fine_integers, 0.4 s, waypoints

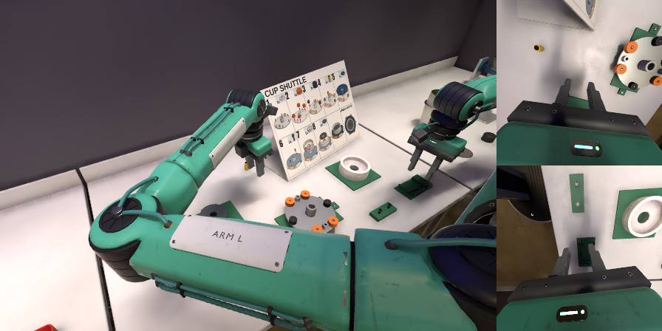R 360 -202 980, 0 0 -100, 98 17 0, 36. L 592 191 970, 2 -16 -99, -99 -17 0, 33. Base. Camera 78 487 1471, 68 -36 -64, -47 -88 0
35967,-20179,98007,20194,24047,-17,3641,59153,19088,96987,23196,-19495,1809,3289,0,0,0

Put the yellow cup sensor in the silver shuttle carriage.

36012,-20228,98015,20195,24046,-22,3641,69738,17199,95228,23136,-19437,2065,3289,0,2,1
